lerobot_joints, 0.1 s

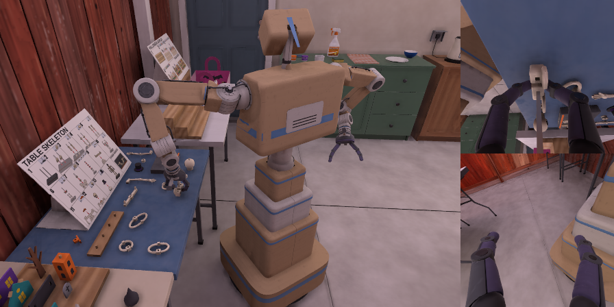R joints -37 80 -29 118 -63 14 71, -113 -324 54, -65 56 -51, 74 62 -26, 126, tips 0 -74 146, 0 74 147. L joints 122 62 122 123 48 -4 -33, 112 479 36, 27 -21 -94, 61 80 0, 14, tips 0 17 146, 0 -14 146. Torso joints 438. Base. Camera -928 819 881, 74 -43 -53, -51 -86 -1
{"right_j1.pos": -36.7, "right_j2.pos": 80.4, "right_j3.pos": -29.5, "right_j4.pos": 117.9, "right_j5.pos": -63.0, "right_j6.pos": 14.0, "right_j7.pos": 71.1, "right_grip.pos": 100, "right_thumb_x.pos": 0.0, "right_thumb_y.pos": -74.4, "right_thumb_z.pos": 146.1, "right_index_x.pos": 0.0, "right_index_y.pos": 73.7, "right_index_z.pos": 146.7, "left_j1.pos": 122.2, "left_j2.pos": 62.4, "left_j3.pos": 121.9, "left_j4.pos": 122.7, "left_j5.pos": 48.4, "left_j6.pos": -4.5, "left_j7.pos": -32.6, "left_grip.pos": 11, "left_thumb_x.pos": 0.0, "left_thumb_y.pos": 16.7, "left_thumb_z.pos": 145.5, "left_index_x.pos": 0.0, "left_index_y.pos": -14.0, "left_index_z.pos": 146.2, "t1.pos": 437.7, "forward.pos": 0.0, "left.pos": 0.0, "turn_left.pos": 0.0}

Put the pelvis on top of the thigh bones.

{"right_j1.pos": -36.7, "right_j2.pos": 80.4, "right_j3.pos": -29.5, "right_j4.pos": 117.8, "right_j5.pos": -63.0, "right_j6.pos": 14.1, "right_j7.pos": 71.0, "right_grip.pos": 100, "right_thumb_x.pos": 0.0, "right_thumb_y.pos": -74.4, "right_thumb_z.pos": 146.1, "right_index_x.pos": 0.0, "right_index_y.pos": 73.6, "right_index_z.pos": 146.8, "left_j1.pos": 125.6, "left_j2.pos": 54.1, "left_j3.pos": 116.6, "left_j4.pos": 128.6, "left_j5.pos": 52.0, "left_j6.pos": -3.9, "left_j7.pos": -30.2, "left_grip.pos": 0, "left_thumb_x.pos": 0.0, "left_thumb_y.pos": -0.3, "left_thumb_z.pos": 138.4, "left_index_x.pos": 0.0, "left_index_y.pos": 10.1, "left_index_z.pos": 134.2, "t1.pos": 437.8, "forward.pos": 0.3, "left.pos": 0.1, "turn_left.pos": 0.0}
